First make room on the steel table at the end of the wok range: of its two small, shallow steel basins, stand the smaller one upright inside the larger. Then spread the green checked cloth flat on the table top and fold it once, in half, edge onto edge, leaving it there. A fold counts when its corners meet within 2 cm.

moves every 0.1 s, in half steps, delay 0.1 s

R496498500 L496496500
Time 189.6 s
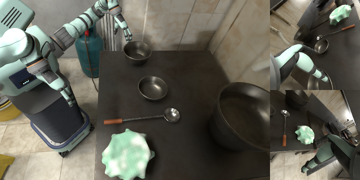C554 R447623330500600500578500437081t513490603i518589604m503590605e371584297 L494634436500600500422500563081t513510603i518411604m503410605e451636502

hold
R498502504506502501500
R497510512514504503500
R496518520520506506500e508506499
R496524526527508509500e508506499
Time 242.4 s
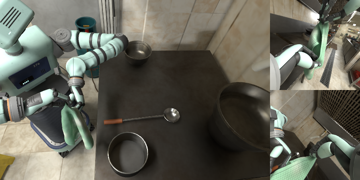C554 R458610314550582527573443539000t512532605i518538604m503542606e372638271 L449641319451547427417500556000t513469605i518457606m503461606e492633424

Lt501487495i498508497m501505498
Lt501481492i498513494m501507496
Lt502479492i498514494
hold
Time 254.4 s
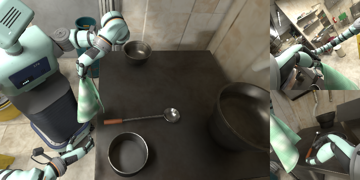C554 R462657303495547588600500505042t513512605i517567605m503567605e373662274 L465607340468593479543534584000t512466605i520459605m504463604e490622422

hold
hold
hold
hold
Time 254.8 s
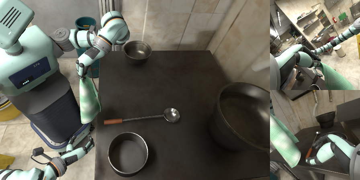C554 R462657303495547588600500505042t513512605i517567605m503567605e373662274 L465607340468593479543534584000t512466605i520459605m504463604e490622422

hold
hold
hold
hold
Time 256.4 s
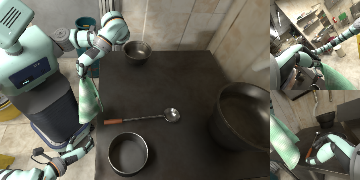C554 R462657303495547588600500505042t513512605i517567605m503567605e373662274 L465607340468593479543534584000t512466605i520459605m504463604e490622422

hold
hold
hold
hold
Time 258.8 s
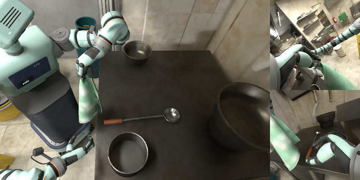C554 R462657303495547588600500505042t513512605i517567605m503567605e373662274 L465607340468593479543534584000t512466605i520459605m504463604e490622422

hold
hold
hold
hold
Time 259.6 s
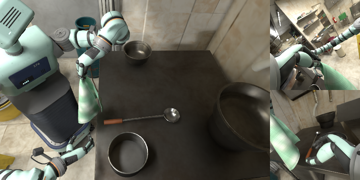C554 R462657303495547588600500505042t513512605i517567605m503567605e373662274 L465607340468593479543534584000t512466605i520459605m504463604e490622422

hold
hold
hold
R498496504500502500500 L498496504498492498500
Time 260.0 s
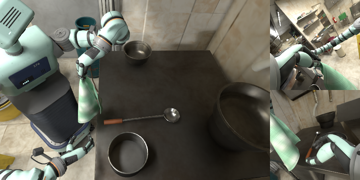C554 R462657303495547588600500505042t513512605i517567605m503567605e373662274 L465607340468593479543534584000t512466605i520459605m504463604e490622422

R495496506500506500500 L499496508495484493500
R493496507500508500500 L499496512493478489500
R493496509502510500500 L501494512491472487500
R493496509502512500500 L501494512491468487500
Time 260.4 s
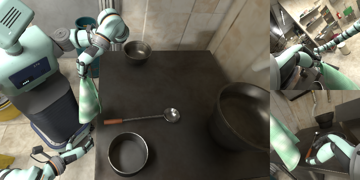C554 R462657303498547588600501502042t513512605i517567605m503567605e371663274 L465607341475593473536535587000t512466605i520459605m504463604e490622427

R493496507502512498500 L501496512491468489500
R493496507502512498500 L501496512491468489500
R493496507500512500500 L503496510491468487500
R493496509500512500500 L501496510491468485500
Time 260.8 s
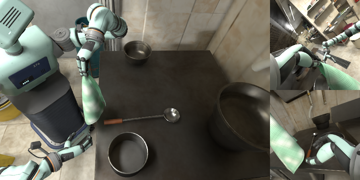C554 R461657305507546589600500492042t513512605i517567605m503567605e366665273 L466607343492592463517538591000t513466605i520459605m504463604e489620436

R493496509502510500500 L501496512491468487500
R493496509502510500500 L501494512491468487500
R493498509500512500500 L501496510491468487500
R495496510500512500500 L499496510491468487500
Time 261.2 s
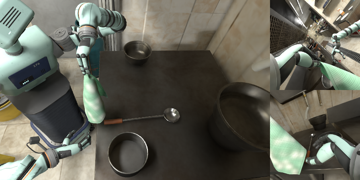C554 R460657307514545588599500484042t513512605i517567605m503567605e362665271 L468606345511590457498543590000t513466605i520459605m504463604e487616442

R495496510502512500500 L499496510491468487500
R495496512502512500500 L501496508491468487500
R495496512502510500500 L501496508491468487500
R495498512500510500500 L501496508499468490500
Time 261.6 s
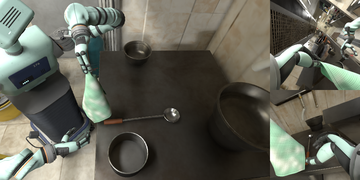C554 R460657309523545587597501474042t513512605i517567605m503567605e359665270 L469606346530585456481551584000t513466605i520459605m504463604e485611444

R497496512500510498500 L501494506507470493500
R497496510500508498500 L502494504513470495500
R497496510502506500500 L502496504516468500500
R497496512502508500500 L500496504518468500500
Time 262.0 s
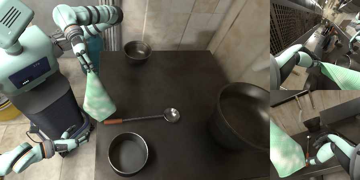C554 R460657311529544585595500468042t513512605i517567605m503567605e356664270 L471606348544584467465549580000t513466605i520459605m504463604e483604439

R497496512500508498500 L500494504518468500500
R497496514500508498500 L502494504518468500500
R499496514500508500500 L502494504518468498500
R501496512500508500500 L502494504518470498500
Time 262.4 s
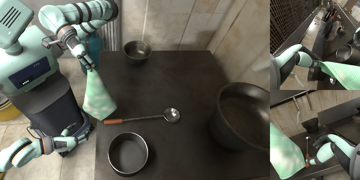C554 R460656313534543584593500462042t513512605i517567605m503567605e355664269 L471606349549587490446539575000t513466605i520459605m504463604e477594432

R499496512500508500500 L504496504516470500500
R499496512500508500500 L503496506516468500500
R499496514502508500500 L503496506518468500500
R499496514502506498500 L504494504518470500500
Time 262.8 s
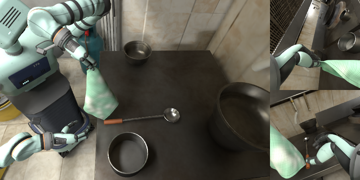C554 R460656315539543581590500456042t513512605i517567605m503567605e355663269 L473605351549586514429530564000t513466605i520459605m504463604e469585425

R501496514500506498500 L504496504516470500500
R501496514500508500500 L504496504516468498500
R498496516500508500500 L506496505518468498500
R499496514500508500500 L506496505518470500500
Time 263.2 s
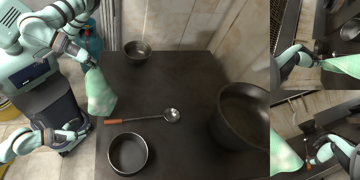C554 R460656318544542579587500452042t513512605i517567605m503567605e355664269 L474605352543583536416522549000t513465605i520459605m504463604e459577419

R501496514500508500500 L505496507516470500500
R501496514500508500500 L505496507514472499500
R499496514500506500500 L503496506514476499500
R499496510500504498500 L504498504512480499500
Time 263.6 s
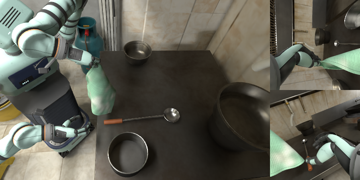C554 R461656320549542577584500446042t513512605i517567605m503567605e357665270 L475605353532577555406517531000t513465605i520459605m504463604e448573411

R499496508500504498500 L502498504508484499500
R499498506
L500496504
hold
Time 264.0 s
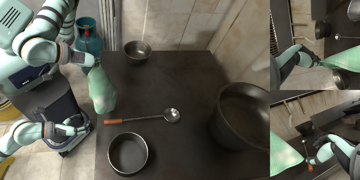C554 R461656321551541575583500444042t513512605i517567605m503567605e357666271 L475605354525573564403515521000t513465605i520459605m504464604e443572406

hold
hold
hold
R500496504
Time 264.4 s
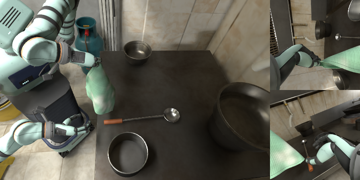C554 R461656321551541575583500444042t513512605i517567605m503567605e357666271 L475604354525573564403515521000t513465605i520459605m504464604e443572406

hold
R500498504
hold
hold
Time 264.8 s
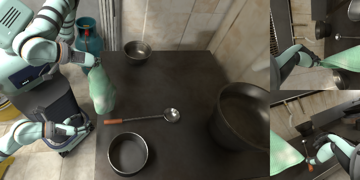C554 R461656322551541575583500444042t513512605i517567605m503567605e358666271 L475604354525573564403515521000t513465605i520459605m504464604e443572406

hold
hold
hold
hold
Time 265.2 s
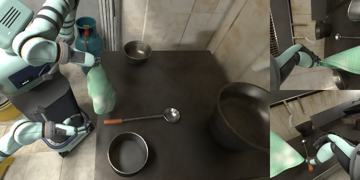C554 R461656322551541575583500444042t513512605i517567605m503567605e358666271 L475604354525573564403515521000t513465605i520459605m504464604e443572406

hold
hold
hold
hold
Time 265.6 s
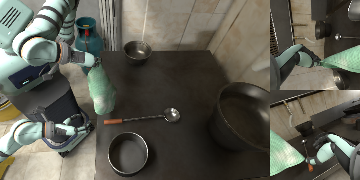C554 R461656322551541575583500444042t513512605i517567605m503567605e358666271 L475604354525573564403515521000t513465605i520459605m504464604e443572406

hold
hold
hold
hold
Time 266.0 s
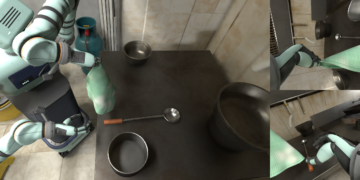C554 R461656322551541575583500444042t513512605i517567605m503567605e358666271 L475604354525573564403515521000t513465605i520459605m504464604e443572406

hold
hold
hold
hold
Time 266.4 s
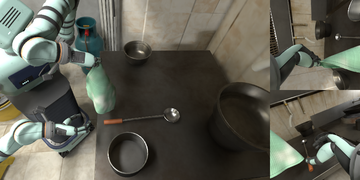C554 R461656322551541575583500444042t513512605i517567605m503567605e358666271 L475604354525573564403515521000t513465605i520459605m504464604e443572406

hold
hold
hold
hold
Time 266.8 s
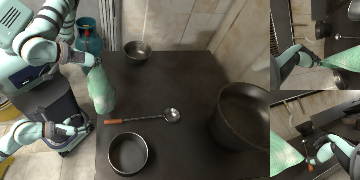C554 R461656322551541575583500444042t513512605i517567605m503567605e358666271 L475604354525573564403515521000t513465605i520459605m504464604e443572406

hold
hold
hold
hold
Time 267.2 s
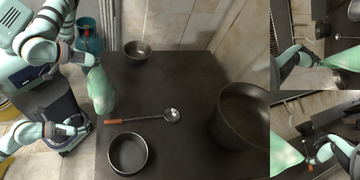C554 R461656322551541575583500444042t513512605i517567605m503567605e358666271 L475604354525573564403515521000t513465605i520459605m504464604e443572406

hold
hold
hold
hold
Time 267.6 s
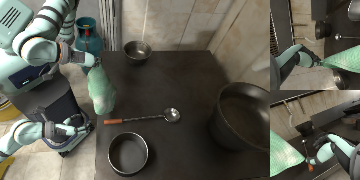C554 R461656322551541575583500444042t513512605i517567605m503567605e358666271 L475604354525573564403515521000t513465605i520459605m504464604e443572406

hold
hold
hold
hold
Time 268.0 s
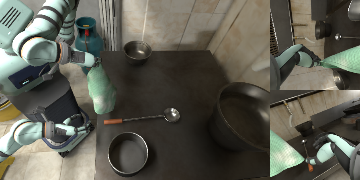C554 R461656322551541575583500444042t513512605i517567605m503567605e358666271 L475604354525573564403515521000t513465605i520459605m504464604e443572406

hold
hold
hold
hold
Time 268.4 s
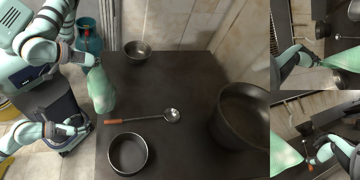C554 R461656322551541575583500444042t513512605i517567605m503567605e358666271 L475604354525573564403515521000t513465605i520459605m504464604e443572406

hold
hold
hold
hold
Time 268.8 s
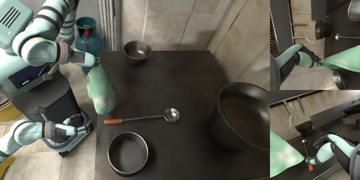C554 R461656322551541575583500444042t513512605i517567605m503567605e358666271 L475604354525573564403515521000t513465605i520459605m504464604e443572406

R497496508500504502500 L506496501500496496500
R497496512502510500500 L516496496501494490500
R494496516502516500500 L523496490499492486500
R494494518502520500500 L529496487498490484500
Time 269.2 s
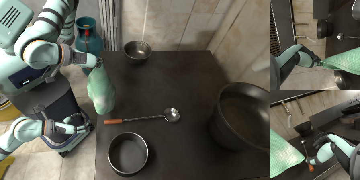C554 R460656323555541573580501440042t513512605i517567605m503567605e358667271 L478604353527571565404520518000t513465605i520459605m504464604e443573404

R494494520502520500500 L532496485498490482500
R494494522502520500500 L531496487498490480500
R494494522502520500500 L529496489500490480500
R494494522500520500500 L529496491500490482500
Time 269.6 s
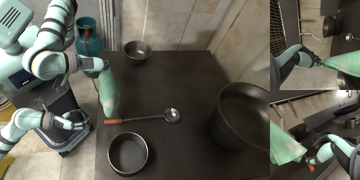C554 R460655326565539565570502428042t513512605i517567605m503567605e362671273 L485604349531568566406533509000t513465605i520459605m504464604e442575398

R494494520500520500500 L527496491498492482500
R494494520502518500500 L523496492498492480500
R494494520502518500500 L521494494498490480500
R494496518502516500500 L518496496498490482500
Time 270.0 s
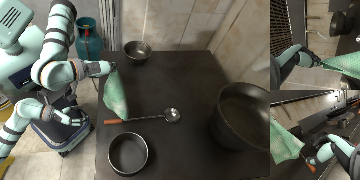C554 R459654329574539555558503419042t513512605i517567605m503567605e368673277 L491603346535564568411546502000t513465605i520459605m504464604e442579392

R496496518502516500500e534524527 L516496496500490482500
R496494518500518500500e537530534 L514496497500490482500
R496494516500518500500e537528536 L514496497498490482500
R494494518502516500500e535526537 L516496498498490480500
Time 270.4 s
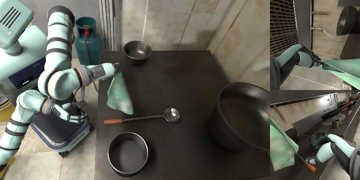C554 R458654332581538545547504412042t513512605i517567605m503567605e376677282 L495602345538560571418557495000t514465605i520459605m504464604e441583387

R494496518502514500500e533526537 L514496499500490482500
R496494516500514500500e529524537 L512496499500492484500
R497494512500512500500e522524538 L510496499499494488500
R497496510500508500500e513524533 L506496501499496490500
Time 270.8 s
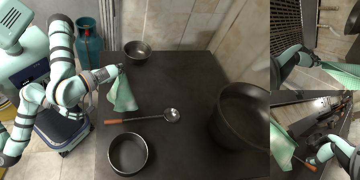C554 R457653335585538536538505407042t513512605i517567605m503567605e383683291 L499602344540556573427567489000t514465605i520459605m504464604e440587382

R497496508500504500500
R498498504500502500500
R498498502
hold
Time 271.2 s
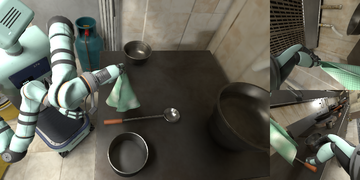C554 R457654335586538534535505406042t513512605i517567605m503567605e386687296 L500602344541554573429570488000t514465605i520459605m504464604e440589380

hold
hold
hold
hold
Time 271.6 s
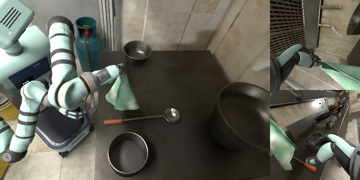C554 R457654335586538534535505406042t513512605i517567605m503567605e386687296 L500602344541554573429570488000t514465605i520459605m504464604e440589380

hold
hold
hold
hold
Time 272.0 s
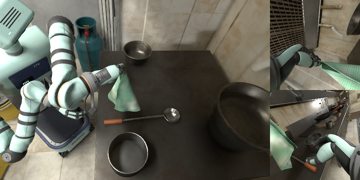C554 R457654335586538534535505406042t513512605i517567605m503567605e386687296 L500602344541554573429570488000t514465605i520459605m504464604e440589380

hold
hold
hold
hold
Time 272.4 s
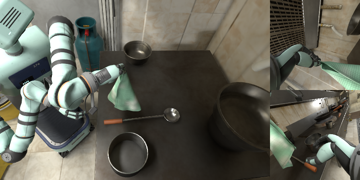C554 R457654335586538534535505406042t513512605i517567605m503567605e386687296 L500602344541554573429570488000t514465605i520459605m504464604e440589380

hold
hold
hold
hold
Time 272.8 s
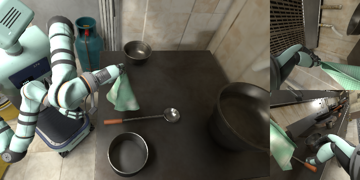C554 R457654335586538534535505406042t513512605i517567605m503567605e386687296 L500602344541554573429570488000t514465605i520459605m504464604e440589380

hold
hold
hold
hold
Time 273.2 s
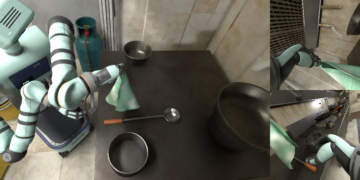C554 R457654335586538534535505406042t513512605i517567605m503567605e386687296 L500602344541554573429570488000t514465605i520459605m504464604e440589380

hold
hold
hold
hold
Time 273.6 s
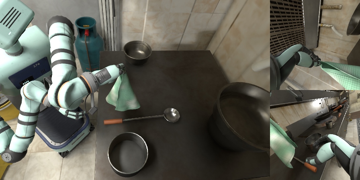C554 R457654335586538534535505406042t513512605i517567605m503567605e386687296 L500602344541554573429570488000t514465605i520459605m504464604e440589380

hold
hold
hold
hold
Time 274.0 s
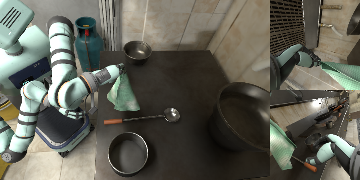C554 R457654335586538534535505406042t513512605i517567605m503567605e386687296 L500602344541554573429570488000t514465605i520459605m504464604e440589380

hold
hold
hold
hold
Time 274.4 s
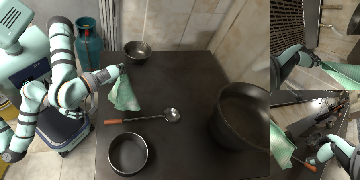C554 R457654335586538534535505406042t513512605i517567605m503567605e386687296 L500602344541554573429570488000t514465605i520459605m504464604e440589380

hold
hold
hold
hold
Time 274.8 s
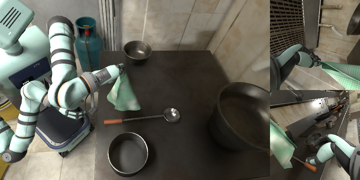C554 R457654335586538534535505406042t513512605i517567605m503567605e386687296 L500602344541554573429570488000t514465605i520459605m504464604e440589380

hold
hold
hold
hold
